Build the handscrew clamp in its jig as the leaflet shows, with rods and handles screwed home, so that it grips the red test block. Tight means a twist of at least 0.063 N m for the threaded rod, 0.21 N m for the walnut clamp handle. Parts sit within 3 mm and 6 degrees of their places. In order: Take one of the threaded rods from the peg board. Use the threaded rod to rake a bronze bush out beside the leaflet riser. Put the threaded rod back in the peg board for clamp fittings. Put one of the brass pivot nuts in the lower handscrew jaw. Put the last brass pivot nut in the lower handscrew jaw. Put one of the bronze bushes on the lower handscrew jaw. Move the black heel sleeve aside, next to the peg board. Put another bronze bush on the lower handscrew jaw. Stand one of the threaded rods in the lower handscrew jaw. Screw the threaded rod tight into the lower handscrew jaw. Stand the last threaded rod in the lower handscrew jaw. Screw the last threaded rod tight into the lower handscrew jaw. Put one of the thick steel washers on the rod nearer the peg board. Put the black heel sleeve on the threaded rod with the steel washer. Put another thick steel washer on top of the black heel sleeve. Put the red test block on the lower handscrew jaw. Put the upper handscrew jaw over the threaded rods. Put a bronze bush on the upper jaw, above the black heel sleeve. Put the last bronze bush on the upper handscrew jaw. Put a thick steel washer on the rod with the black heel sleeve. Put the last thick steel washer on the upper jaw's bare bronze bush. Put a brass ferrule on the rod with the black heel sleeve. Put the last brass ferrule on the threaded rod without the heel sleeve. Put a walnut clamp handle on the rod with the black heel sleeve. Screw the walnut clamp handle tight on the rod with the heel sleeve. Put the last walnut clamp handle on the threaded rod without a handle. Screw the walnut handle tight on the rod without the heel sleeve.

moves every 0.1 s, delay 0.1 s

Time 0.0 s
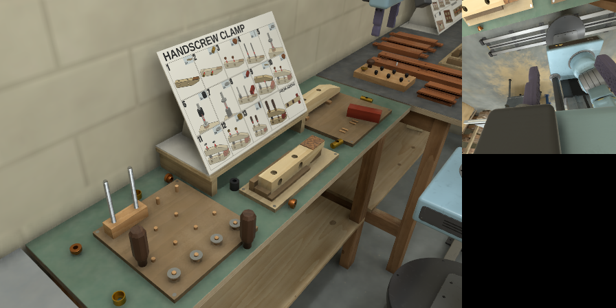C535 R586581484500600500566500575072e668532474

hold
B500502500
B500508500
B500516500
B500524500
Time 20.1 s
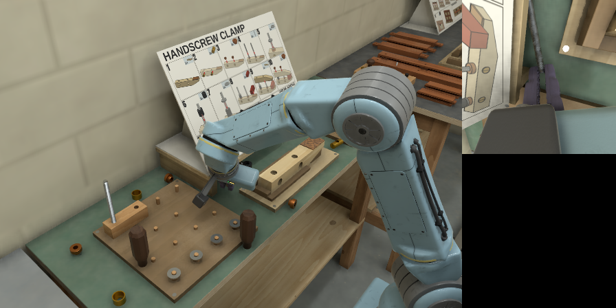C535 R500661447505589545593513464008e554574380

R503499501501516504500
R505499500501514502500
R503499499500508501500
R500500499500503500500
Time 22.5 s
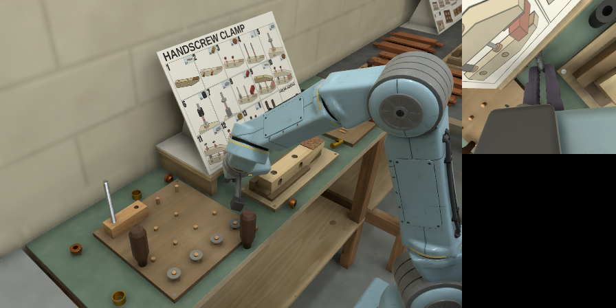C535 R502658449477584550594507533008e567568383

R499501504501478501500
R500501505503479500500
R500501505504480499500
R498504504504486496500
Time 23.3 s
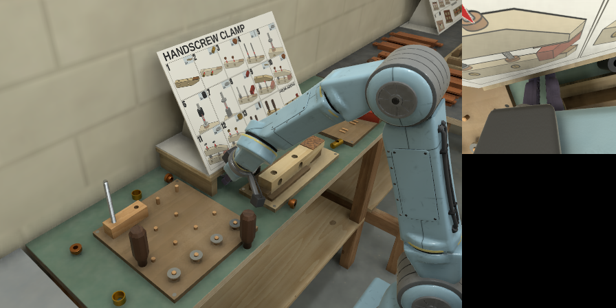C535 R500664453465583543573496568008e567569390

R497505503499501502500
R497503502499500502500
R497502501499500502500
hold
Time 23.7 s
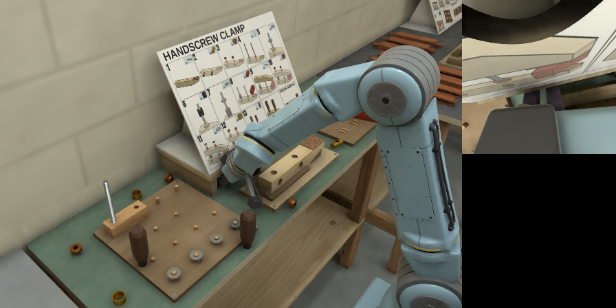C535 R499665454463583541573499568008e566570393

R500500501500500501500
hold
R500499500
hold
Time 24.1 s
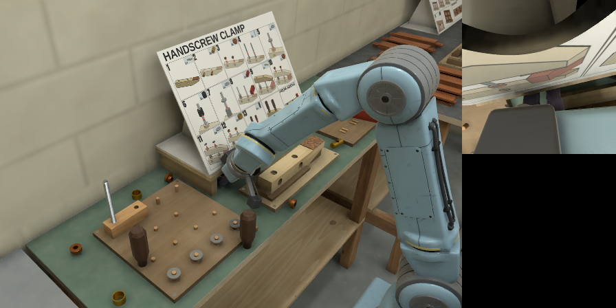C535 R499665454462583541573500568008e567570393

R498500499500499500500
R497501498501497500500
R497501498501495499500
R496501497501494499500
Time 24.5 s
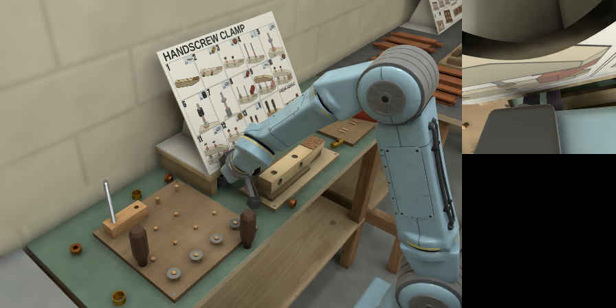C535 R498666454461583541571499570008e567570393

R496501498501495500500
R497501498501496500500
R498500498500497500500
R499500498500498500500
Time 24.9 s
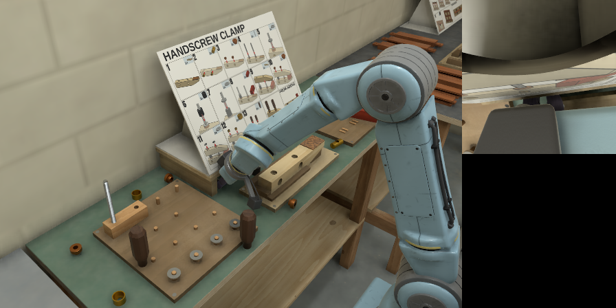C535 R497666453459583539566498575008e567570395

R503500497501499499500
R507499493502499497500
R509499490502500496500
R509499488503502496500
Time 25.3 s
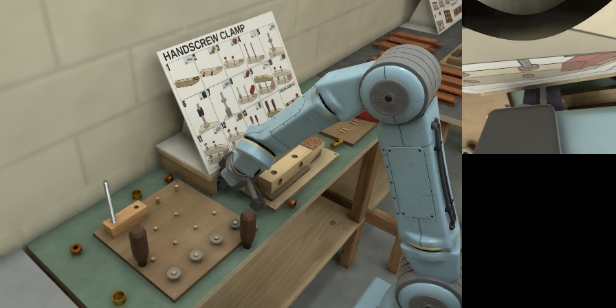C535 R499666450462583540566494575008e567569391

R508499487502504497500
R507499486501504499500
R508500488500503500500
R510501489
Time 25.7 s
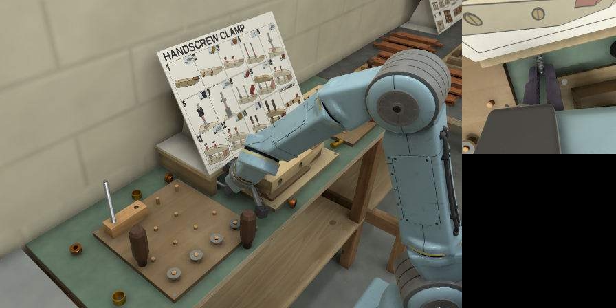C535 R502665445466583544569490571008e567569385

R507501493500503500500
R503501497500506499500
R500500500500505499500
hold
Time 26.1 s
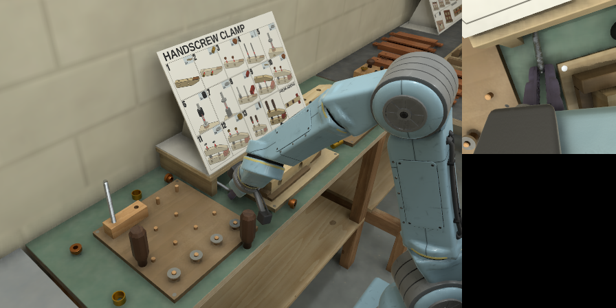C535 R504665443469583546574490567008e567568381

R500500500499501500500
hold
R500500500500500500500
hold
hold
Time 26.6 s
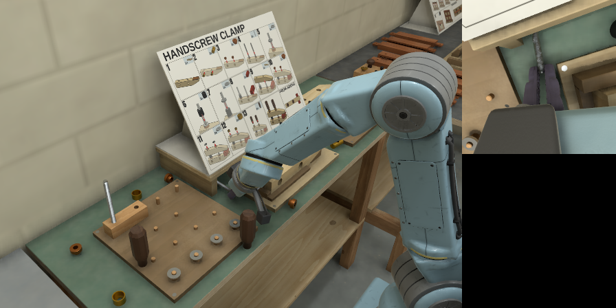C535 R504665443470584546574490566008e567568381

R497500503500501500500
R494500508500503500500
R492500513500501500500
R492499516500497501500
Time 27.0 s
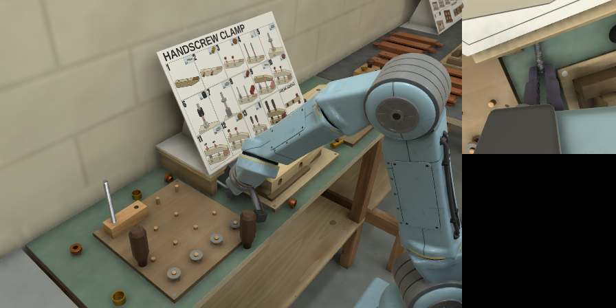C535 R502666446471584546575490565008e565569382

R492499518499495503500
R492500516498496504500
R493501513498497504500
R493500509498498504500
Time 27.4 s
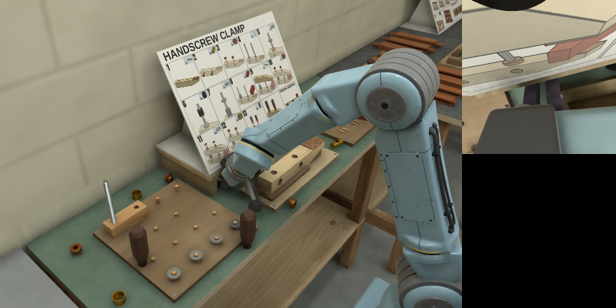C535 R499666453465583543572495569008e565570389

R496500505499499503500
R499500502
hold
hold
R499499498500497500500
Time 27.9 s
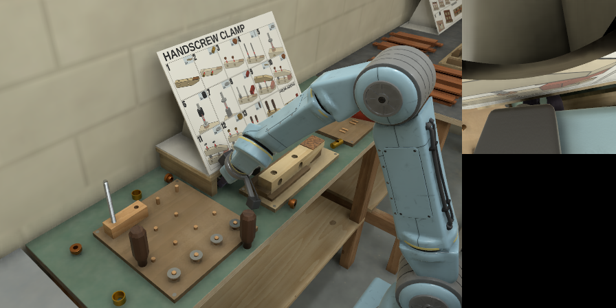C535 R498666455462583541571498570008e566570394

R497499496500494500500
R497499497501493500500
R497500497501493500500
R498500497
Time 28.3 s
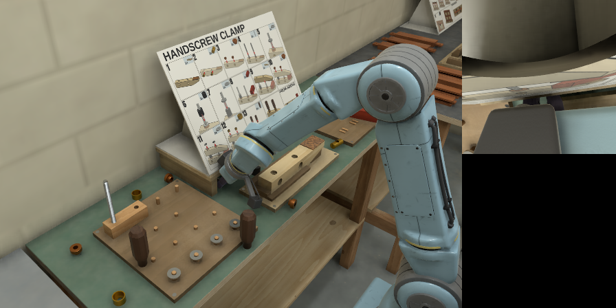C535 R497666454459583539566498575008e568570396

R500500497500498500500
R504500494501499498500
R508500491502499497500
R509500489502501496500
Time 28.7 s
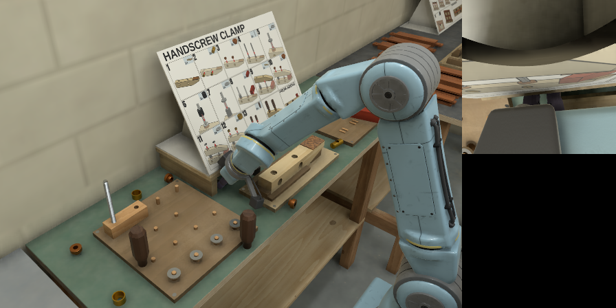C535 R498666452459583538564496577008e568570395

R509499488502503496500
R508499486502504498500
R507500488501505499500
R504500492500507500500
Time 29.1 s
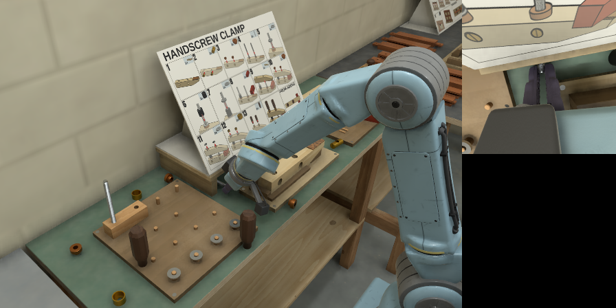C535 R501665447465583542567491574008e568568387

R501501497499508500500
R500501500499508500500
R499500502500508500500
R496499510500503500500
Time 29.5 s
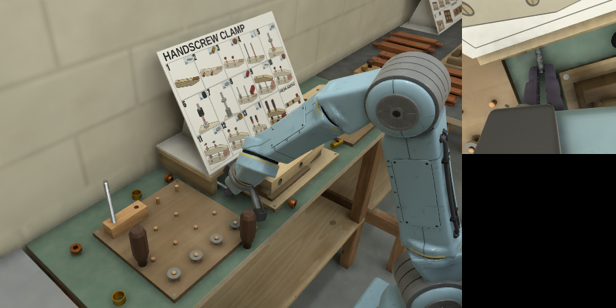C535 R502666445469583546574491566008e566569382

R493500518499497501500
R492501521498494504500
R490501518498494505500
R493500512499496504500
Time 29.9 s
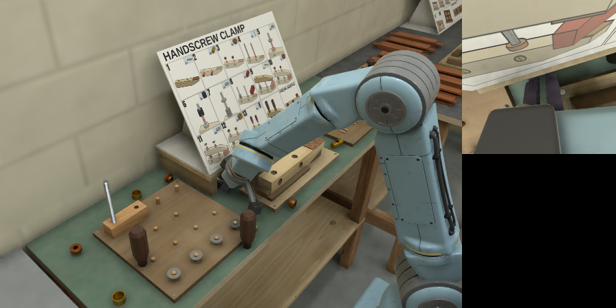C535 R500666451467584544574494567008e564570388

hold
hold
hold
R499500499499495500500
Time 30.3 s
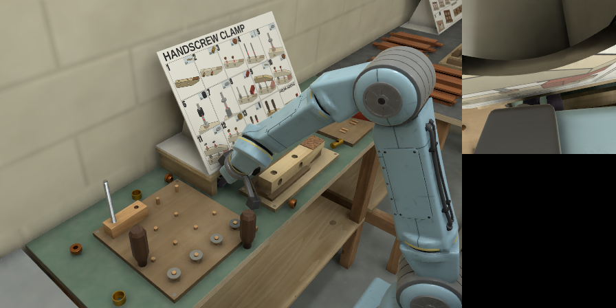C535 R498666454462583542571497570008e565570393

R499499498499491499500
R500498499499490499500
R499499497499491499500
R499500498499494500500
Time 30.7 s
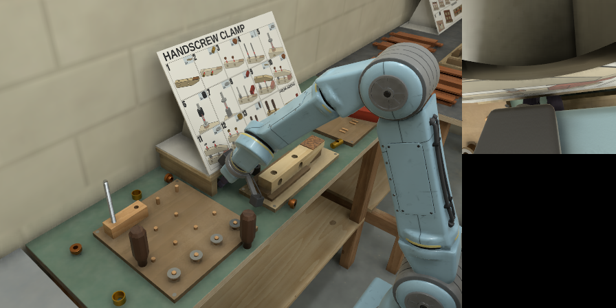C535 R498666454460584537564497577008e569570397

R499500497500497500500
R503500495501499498500
R506500491502500497500
R508500490502501497500
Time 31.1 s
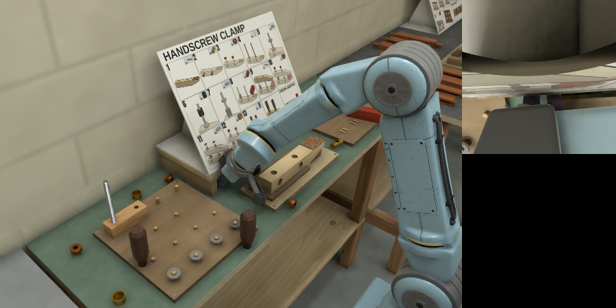C535 R498666453459584535560496580008e570570398

R507499489502503497500
R507499488502505497500
R506500487501506499500e496499479
R506501487500505500500
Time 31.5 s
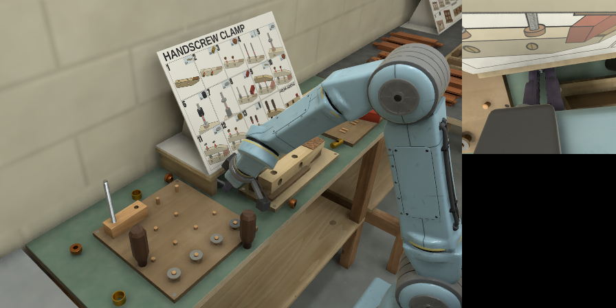C535 R502665448465585540565491575008e569568388

R505500489500505500500
R503500493500505500500
R501500498500506500500
R500500500500508499500
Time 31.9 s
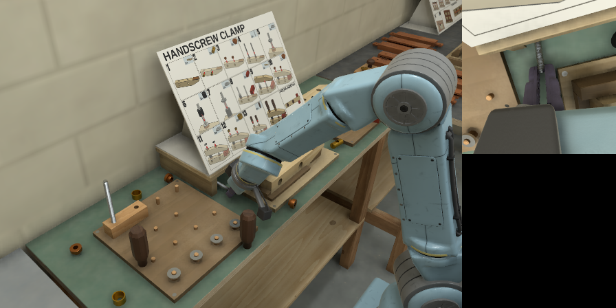C535 R503665444469585543571491570008e568568383

R499500502500509499500
R495500511500504500500
R491501520499498501500
R489501522498495503500
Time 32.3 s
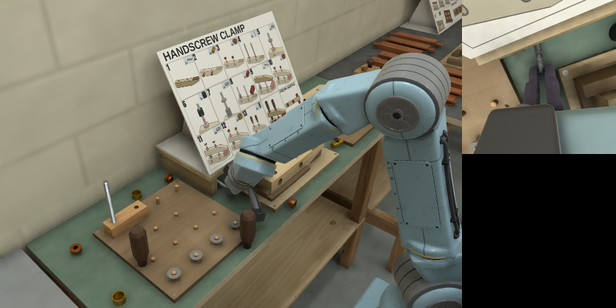C535 R502665447472585545576491564008e565569385

R489501518497494505500
R492501514498495505500
R496500508499497503500
hold
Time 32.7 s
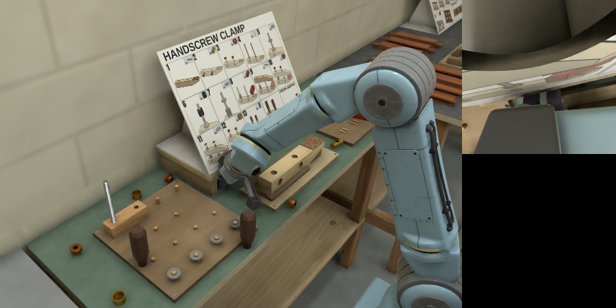C535 R498666454464584540572497570008e565570394

hold
hold
R504496498499495497500
R507493497499489494500
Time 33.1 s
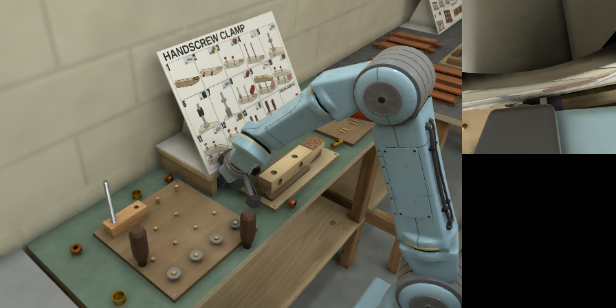C535 R498666454464584540571498570008e565570394

R509492499499485494500
R509494500498484495500
R511495501499485497500
R512496501500484498500
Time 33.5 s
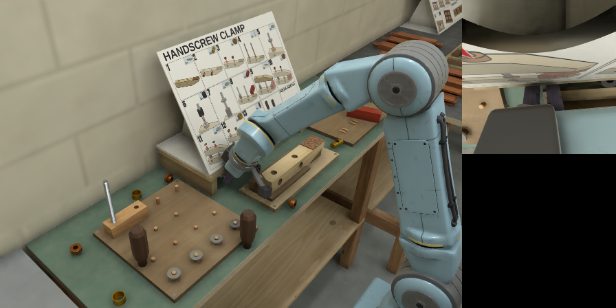C535 R502663454464588530556494583008e573569398

R513497504499483497500
R513497507499483497500
R512498508500483499500
R511500508501483499500
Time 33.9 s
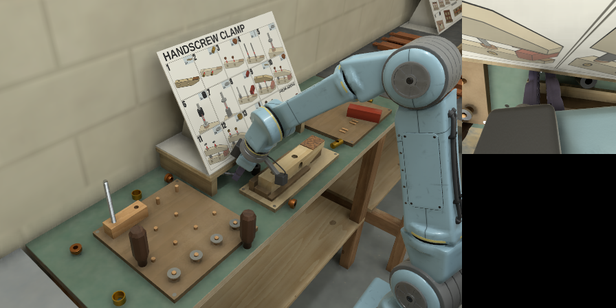C535 R507661456462590521534493594008e579568402

R510501508504484499500
R510501508507485499500
R510499507508485498500
R509498507507485498500
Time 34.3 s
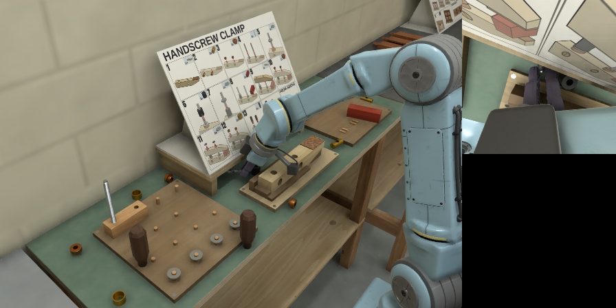C535 R513661460459590517508485599008e585569406

R508498507507485498500
R508498507507485498500
R508498506507485498500
R508498506507485499500
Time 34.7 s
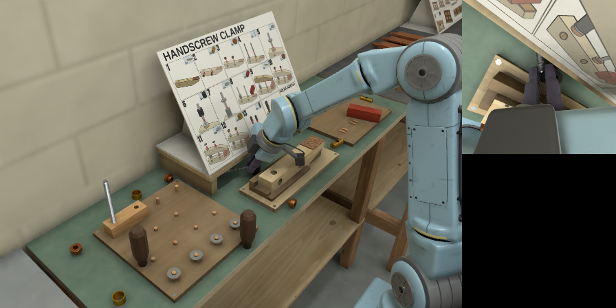C535 R516661463458589517488476596008e587569407

R507498506505485500500
R507499506503485500500
R507500505501486500500
R506500504500486500500
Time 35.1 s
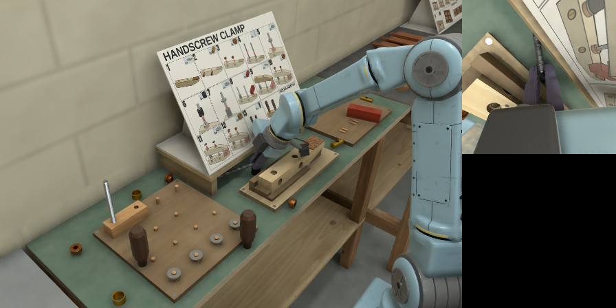C535 R520660466455588513464468588008e592569411

R506500504500486500500e506503510
R505500504501487501500
R503500503504487502500
R503500504506487504500
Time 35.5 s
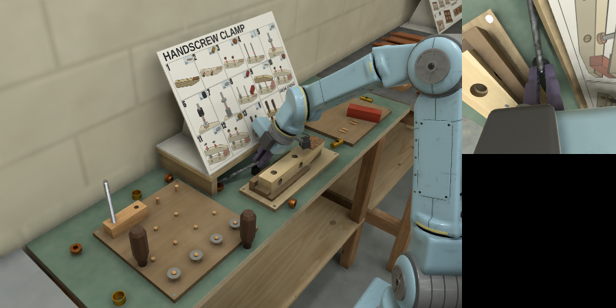C535 R522660467452588505447467578008e596571415

R501500502505492503500
hold
hold
hold
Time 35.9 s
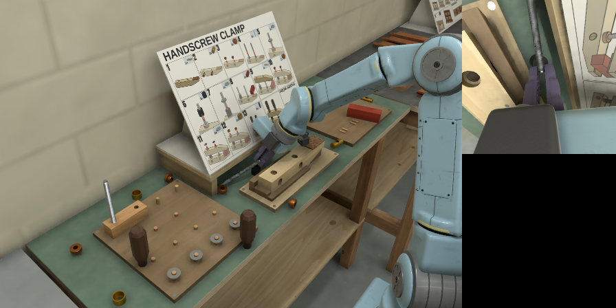C535 R523660468449586505441460571008e598571416

R500501501500495500500
R500501501500491500500
hold
R500499499499498500500
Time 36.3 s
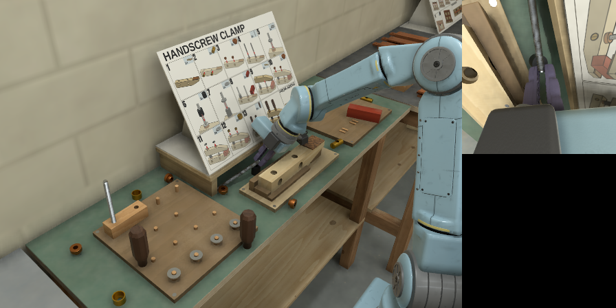C535 R523660468448586502437460567008e599572419

R501496500498500504500
R502493500496500508500
R503489500493495506500
R504485500491490503500
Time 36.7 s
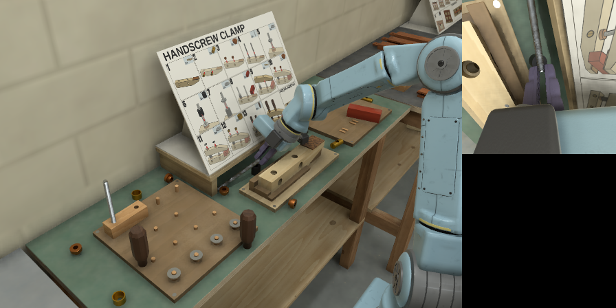C535 R523658468444583499439459567008e602573420

R504479498493492501500
R504472497
R503467496
R503465495500502499500
